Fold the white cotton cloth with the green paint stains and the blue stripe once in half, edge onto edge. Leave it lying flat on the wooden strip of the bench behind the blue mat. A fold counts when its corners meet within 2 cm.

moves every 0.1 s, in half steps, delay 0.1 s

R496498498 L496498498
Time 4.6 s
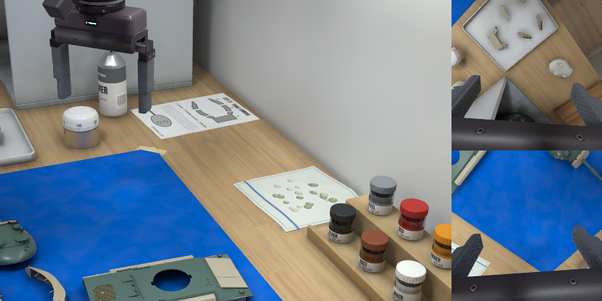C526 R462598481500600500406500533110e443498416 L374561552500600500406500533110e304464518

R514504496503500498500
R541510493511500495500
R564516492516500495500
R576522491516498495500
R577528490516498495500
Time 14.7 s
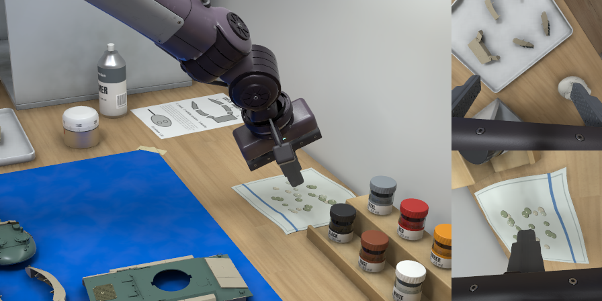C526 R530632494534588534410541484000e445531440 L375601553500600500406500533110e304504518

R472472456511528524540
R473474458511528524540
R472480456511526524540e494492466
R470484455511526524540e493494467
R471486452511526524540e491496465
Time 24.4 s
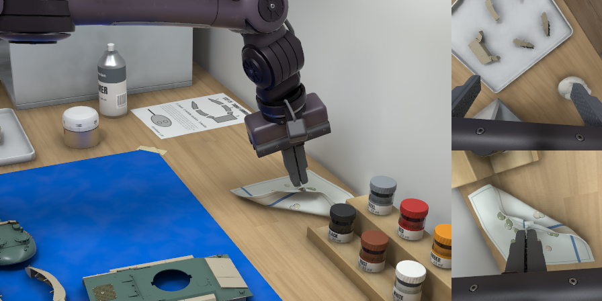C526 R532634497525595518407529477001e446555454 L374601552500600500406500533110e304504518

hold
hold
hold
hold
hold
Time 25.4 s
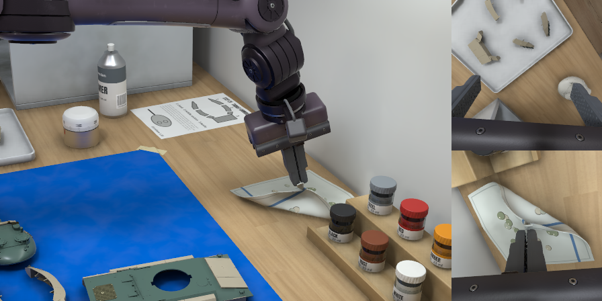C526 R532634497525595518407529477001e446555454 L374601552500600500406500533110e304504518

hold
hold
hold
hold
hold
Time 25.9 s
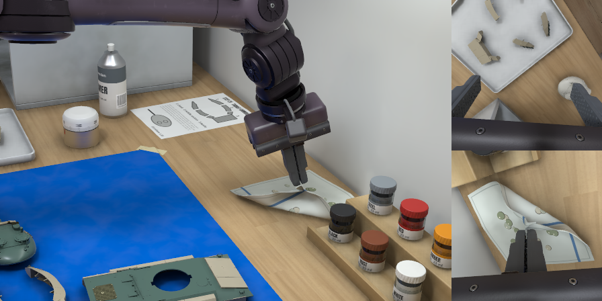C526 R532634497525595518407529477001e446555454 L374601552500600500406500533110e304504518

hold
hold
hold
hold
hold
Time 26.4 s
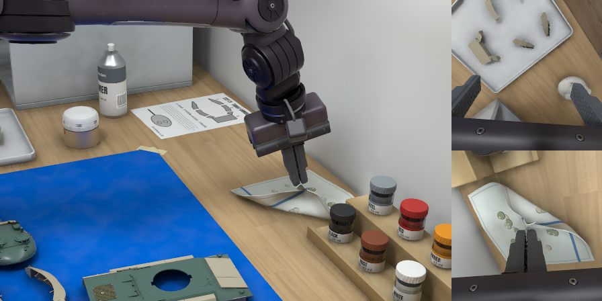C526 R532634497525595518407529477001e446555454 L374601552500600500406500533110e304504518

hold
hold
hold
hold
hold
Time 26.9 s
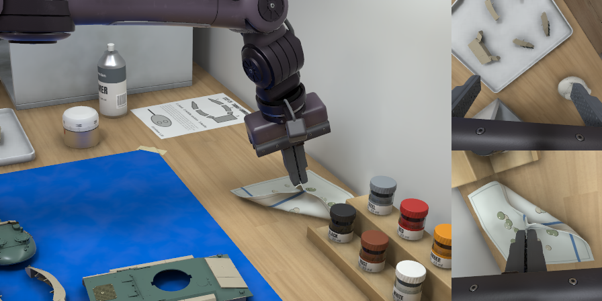C526 R532634497525595518407529477001e446555454 L374601552500600500406500533110e304504518

hold
hold
hold
hold
hold
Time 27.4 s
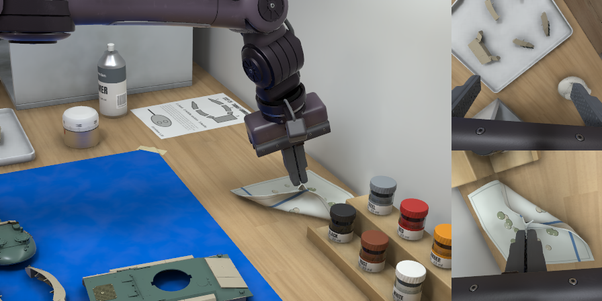C526 R532634497525595518407529477001e446555454 L374601552500600500406500533110e304504518

hold
R489498505488492493500
R487498513478482485500
R485496517476478485500
R485496514474480486500
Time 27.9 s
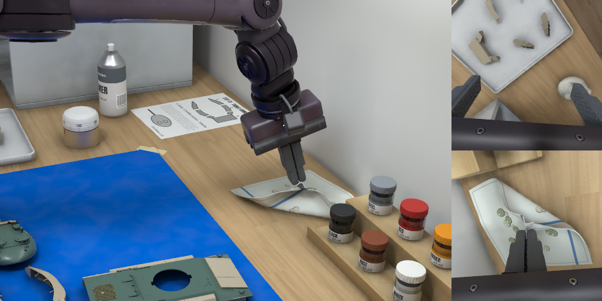C526 R531634499529595513410532469001e446555453 L374601552500600500406500533110e304504518

R485498514474480486500
R485498514473478484500
R484498513475480483500
R483498514476480485500
R482498512474480486500
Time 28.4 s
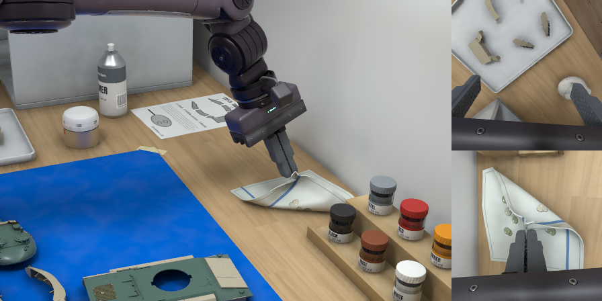C526 R528634503542591497424533444001e446553456 L374601552500600500406500533110e304504518

R479498511474478486500
R478500510476478485500
R478500507475480483500
R478500510476480485500
R478502510474478486500
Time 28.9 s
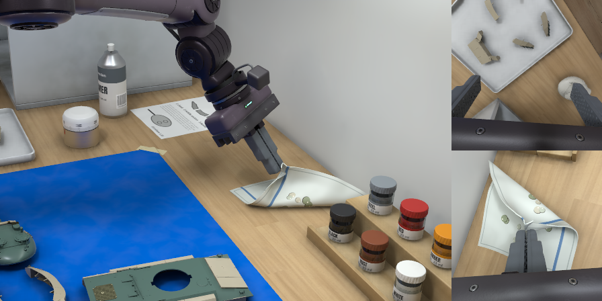C526 R524635506556581485442526423001e445552458 L374601552500600500406500533110e304504518

R477502508474478486500
R477502508476480485500
R477504505475480483500
R477506505473480484500
R479508504474480486500
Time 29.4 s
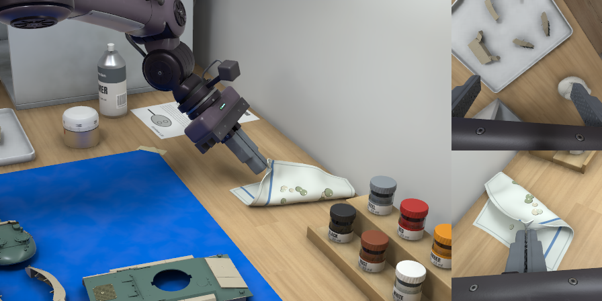C526 R518636509571568480462513408001e444553462 L374601552500600500406500533110e304504518

R481510500477480486500
R487506499486488493500
R494500499496496498500
hold
hold
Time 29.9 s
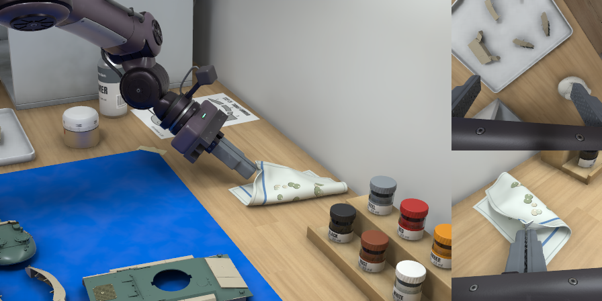C526 R515639510579558480475500403001e443554465 L374601552500600500406500533110e304504518

hold
hold
hold
hold
hold
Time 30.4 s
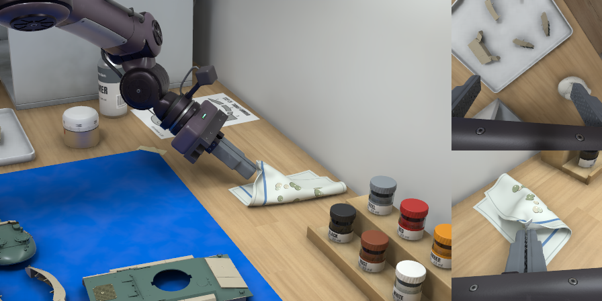C526 R515639510579558480475500403001e443554465 L374601552500600500406500533110e304504518

hold
hold
hold
hold
hold
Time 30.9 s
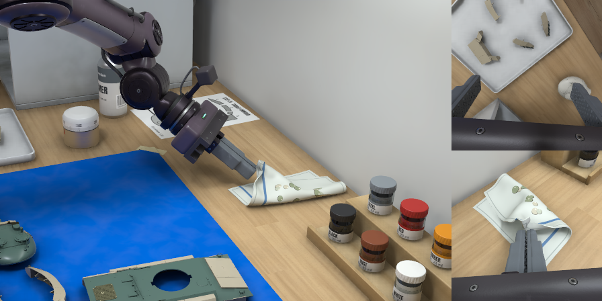C526 R515639510579558480475500403001e443554465 L374601552500600500406500533110e304504518

hold
hold
hold
hold
hold
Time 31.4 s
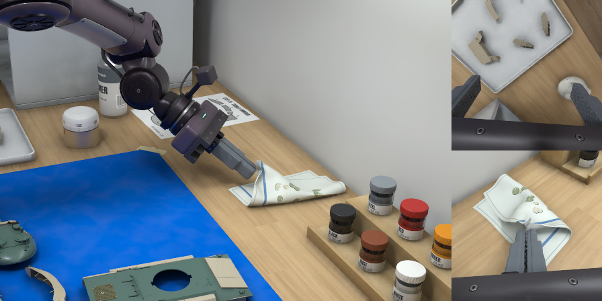C526 R515639510579558480475500403001e443554465 L374601552500600500406500533110e304504518

hold
hold
hold
hold
hold
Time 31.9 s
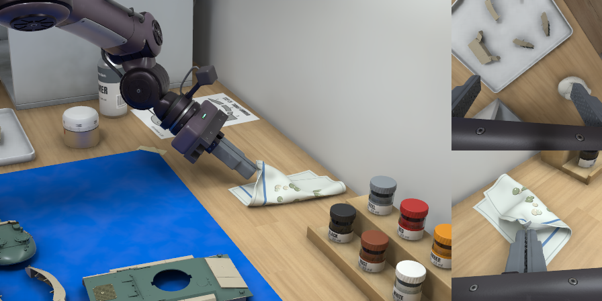C526 R515639510579558480475500403001e443554465 L374601552500600500406500533110e304504518

hold
hold
hold
hold
hold
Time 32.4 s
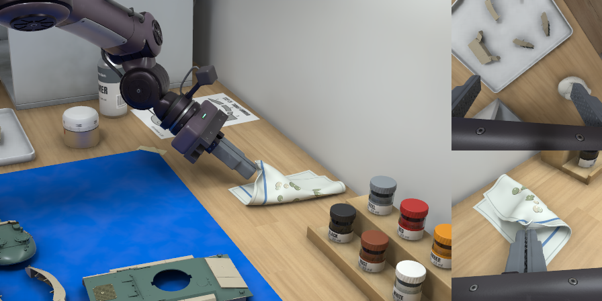C526 R515639510579558480475500403001e443554465 L374601552500600500406500533110e304504518

hold
hold
hold
hold
hold
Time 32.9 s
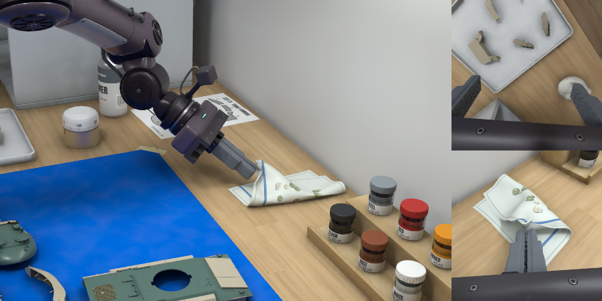C526 R515639510579558480475500403001e443554465 L374601552500600500406500533110e304504518

hold
hold
hold
hold
hold
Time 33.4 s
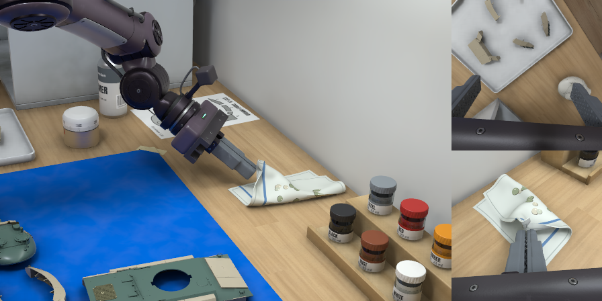C526 R515639510579558480475500403001e443554465 L374601552500600500406500533110e304504518

hold
R492502498
R484506498
R482508498
R482508498
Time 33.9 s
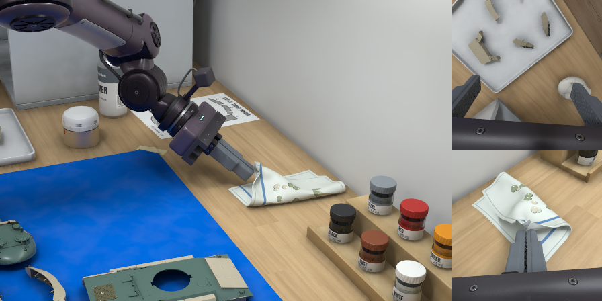C526 R514640510579558480475500403001e443555465 L374601552500600500406500533110e304504518

R482508498
R483508497
R489504498
hold
hold
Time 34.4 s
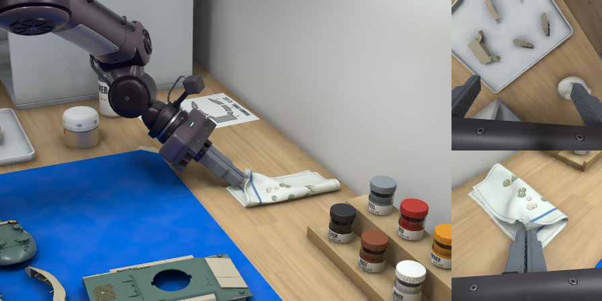C526 R510643510579558480475500403001e443556465 L374601552500600500406500533110e304504518

hold
hold
hold
hold
hold
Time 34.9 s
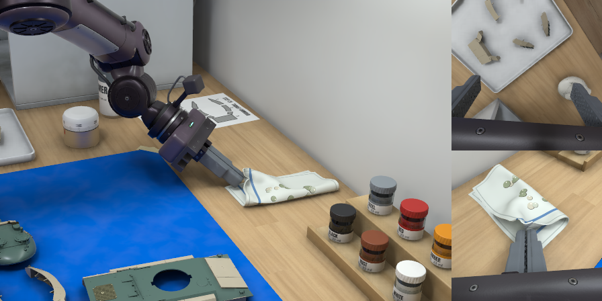C526 R510642510579558480475500403001e443556465 L374601552500600500406500533110e304504518

hold
hold
hold
hold
hold
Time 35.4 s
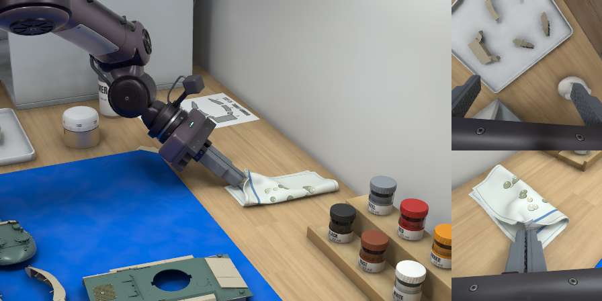C526 R510642510579558480475500403001e443556465 L374601552500600500406500533110e304504518

hold
hold
hold
hold
hold
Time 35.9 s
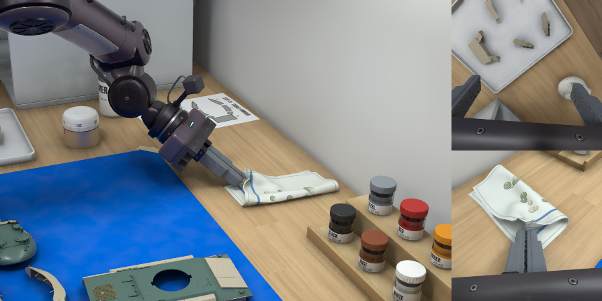C526 R510642510579558480475500403001e443556465 L374601552500600500406500533110e304504518

hold
hold
hold
hold
hold
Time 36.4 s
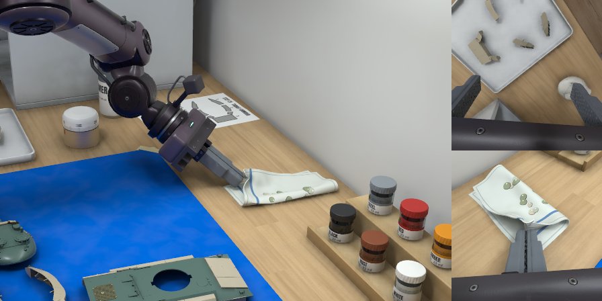C526 R510642510579558480475500403001e443556465 L374601552500600500406500533110e304504518

hold
hold
hold
hold
hold
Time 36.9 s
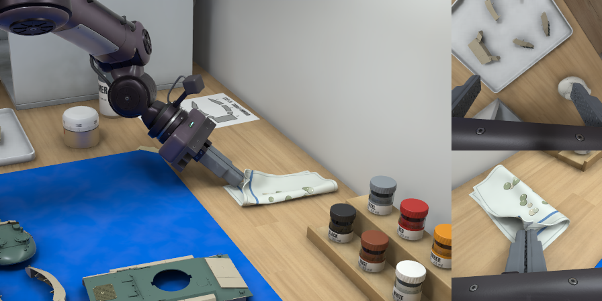C526 R510642510579558480475500403001e443556465 L374601552500600500406500533110e304504518

hold
hold
hold
hold
hold
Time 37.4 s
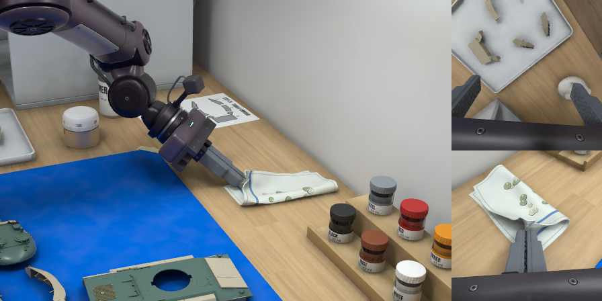C526 R510642510579558480475500403001e443556465 L374601552500600500406500533110e304504518

hold
hold
hold
hold
hold
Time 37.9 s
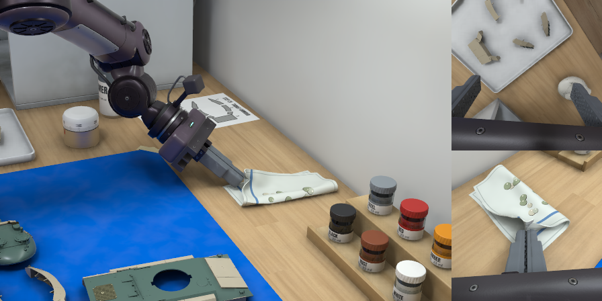C526 R510642510579558480475500403001e443556465 L374601552500600500406500533110e304504518

hold
R492498498
R487496499
R490496499
hold
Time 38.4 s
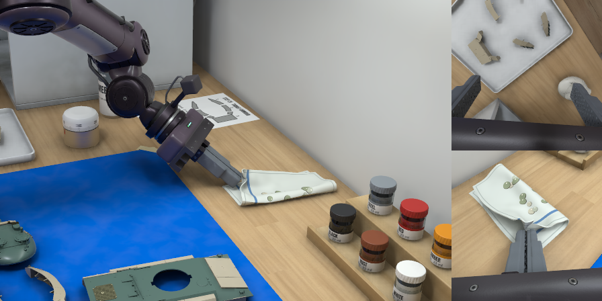C526 R509643510579558480475500403001e443556465 L374601552500600500406500533110e304504518

R496498498
hold
hold
R498496497500500500539
hold
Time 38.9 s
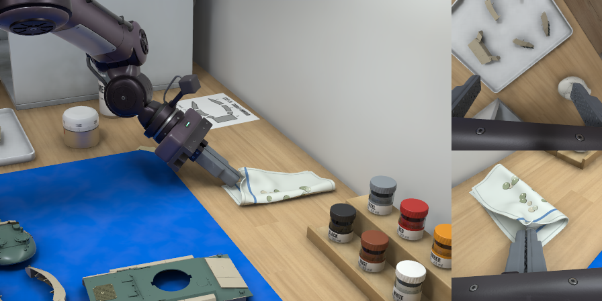C526 R509643510579558480475500403001e443556465 L374601552500600500406500533110e304504518

hold
R497498499
hold
hold
hold
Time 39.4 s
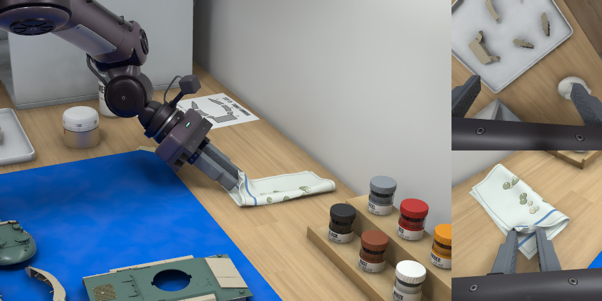C526 R509643510579558480475500403029e443556465 L374601552500600500406500533110e304504518

hold
R496494498499500498510
R487484502
R477472505500500500510
R474458505
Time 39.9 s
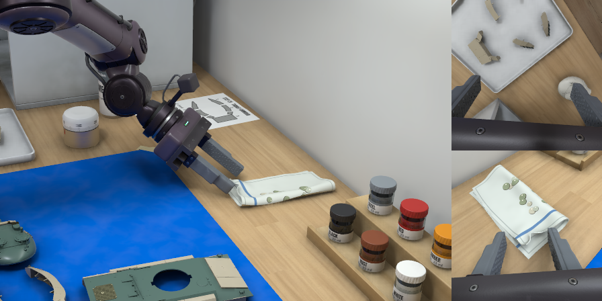C526 R508641510579557479475500403050e443555465 L374601552500600500406500533110e304504518

R475446502500500500510
R482440502
R488438500500502500510
R494438499
R497440499e498470501
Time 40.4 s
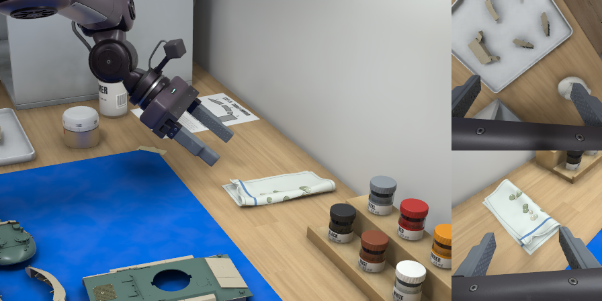C526 R503628511579558480475500403080e444550462 L374601552500600500406500533110e305504518

R497460499e494470506
hold
hold
R498498497
R499498498500498500486
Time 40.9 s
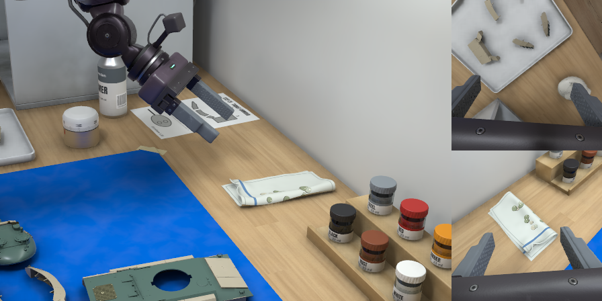C526 R503619511579558479475500403080e444544461 L374601552500600500406500533110e305504518

R505502497500494512500
R514506496502490525472
R518510495503488529500
R518512495502486532474
R517514496502486532500
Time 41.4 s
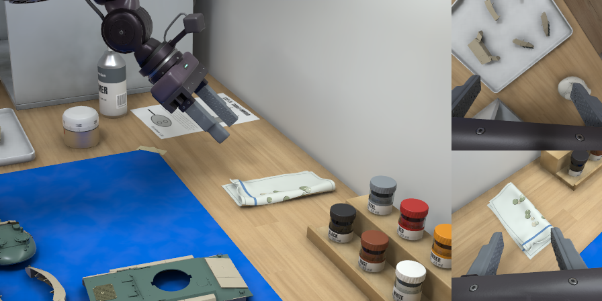C526 R506621511571569485481497402052e446544454 L374601552500600500406500533110e305504518

R513514498502486532486
R511516498502488532500
R511516498502488532486
R509518496501486531500
R508518497503486529500
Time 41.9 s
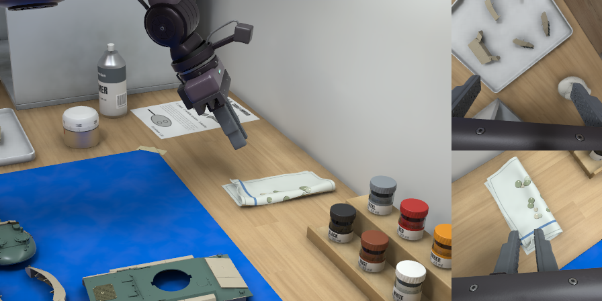C526 R510626511547588493495494400011e447545451 L374601552500600500406500533110e304504518

R503510498502492518500
R499500498502498506500e500520514
Re501530502
Re502530503
Re502524506
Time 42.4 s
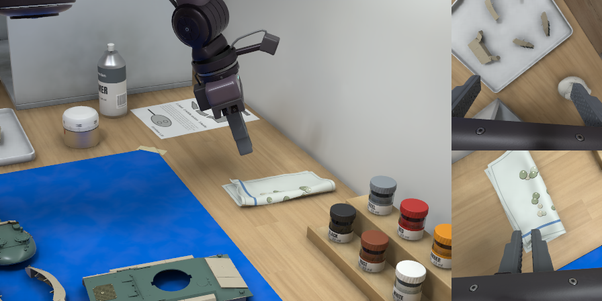C526 R512629511535594496503495400011e446549453 L374601552500600500406500533110e304504518

R496498498e500524507 Le507506500
Re498526508 Le506506501
Re497524507
Re497522509
Re497524509
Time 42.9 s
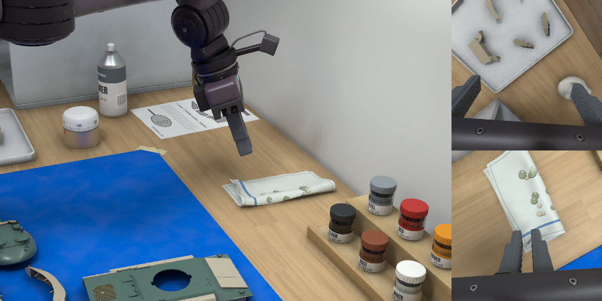C526 R512629510535594496502495400011e447555452 L374601552500600500406500533110e304504518

Re497524509
Re495528508
hold
Re495522510
Re493530512
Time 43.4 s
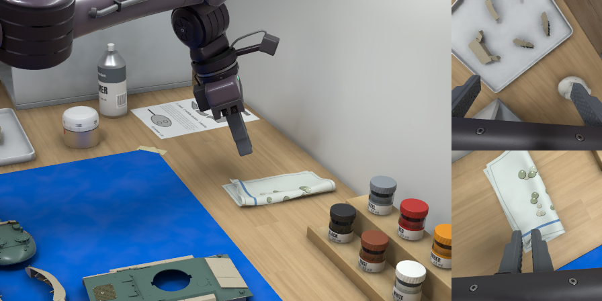C526 R512629510534594496502495400011e446561452 L374600552500600500406500533110e304504518

hold
Re495520510
Re493526512
Re492528513
Re492524513
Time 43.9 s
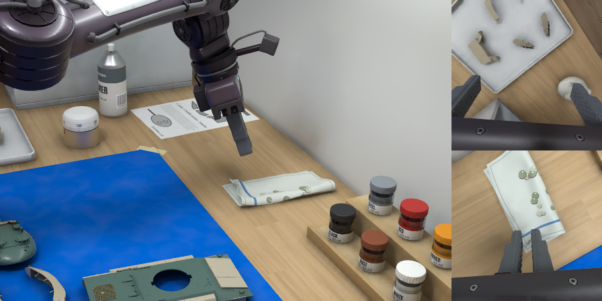C526 R512629510535594496502495400011e445568453 L374601552500600500406500533110e304504518

Re492522513
Re490524514
Re489528512
Re489526512
Re489524512
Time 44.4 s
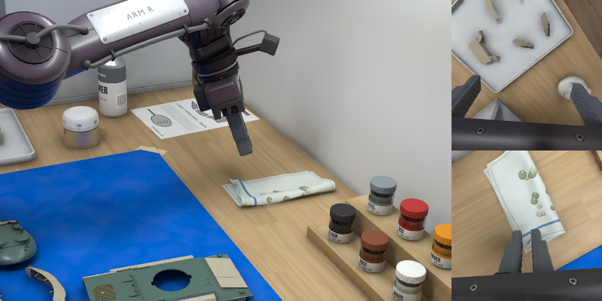C526 R512629510535594496502495400011e443575454 L374601552500600500406500533110e304504518

Re489522512
Re487524513
Re486526512
R496498501e483528511
R497502499500496507497e488514515
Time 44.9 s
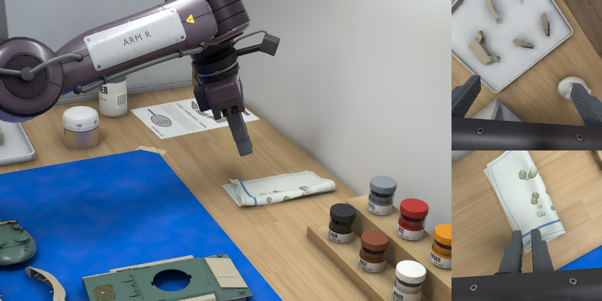C526 R512629510534594496502495400011e439582457 L374601552500600500406500533110e304504518

R499512496500492519500
R501518497501488528500
R501520497501486531500
R501524497503488529500e513442523
R496530498503488529500e505456523
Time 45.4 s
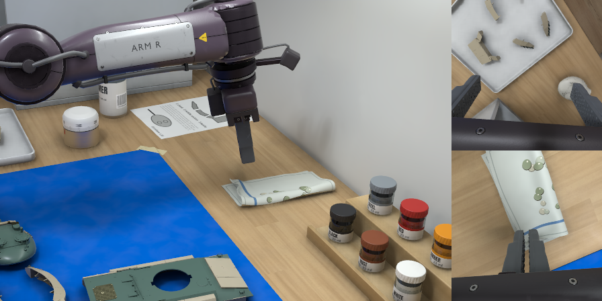C526 R513634510516599498511496401005e440575462 L374601552500600500406500533110e304504518

R491532497503490522500e501474516
R489528498501494509500e497500509
R491520497e494520502
R485514495e493526497
R481508493e495522496
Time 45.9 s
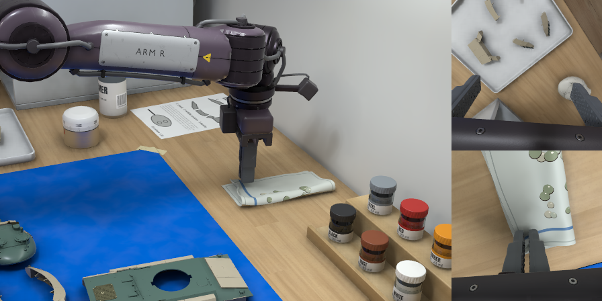C526 R512642510499600500519500402005e440571465 L374601552500600500406500533110e304504518

R480502494
R480500494
R480500494
R481500496
R482500495
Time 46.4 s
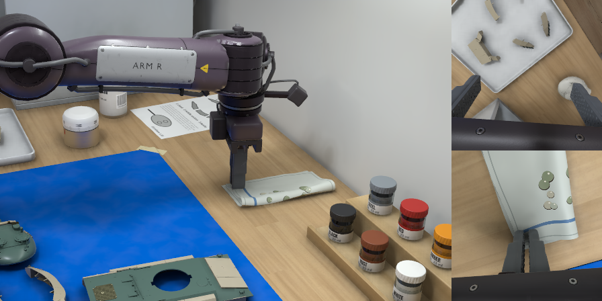C526 R509644509500600500519500402005e440576463 L374601552500600500406500533110e304504518

R485500495
R489502498
R492502498
hold
R493498497
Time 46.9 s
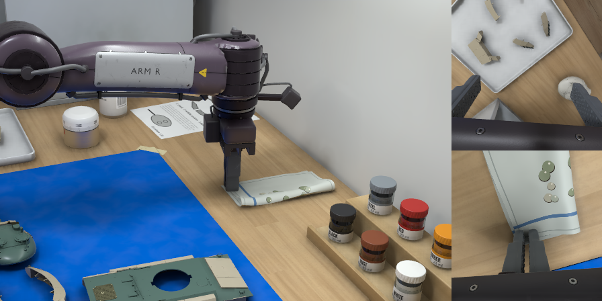C526 R507645509500600500518500402005e439578463 L374601552500600500406500533110e304504518

hold
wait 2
R493488497
R493478497500500500511
R496464498503500493500
R494454499503500486532
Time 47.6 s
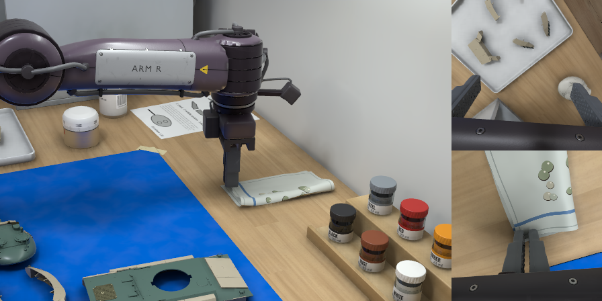C526 R506642509501600500518500402005e439577463 L374601552500600500406500533110e304504518

R494450502504500476500e484538498
R495448503505500471540e463568510
R494448499506500470540e451578516
R494450494506500470540e452566510
R496448493504500469540e463552495
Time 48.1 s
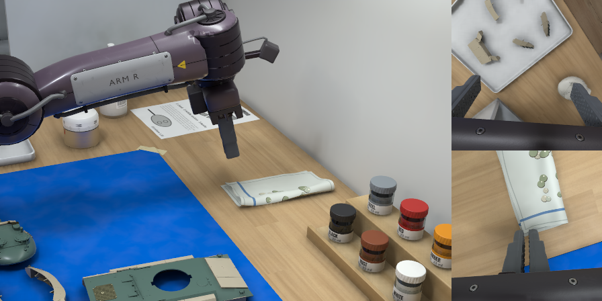C526 R506629510525597505519501402009e432591464 L374601553500600500406500533110e304504518

R495450496505500471540e475540483
R493468497502500482540
R494488499501500494535
hold
R497496499500500500500
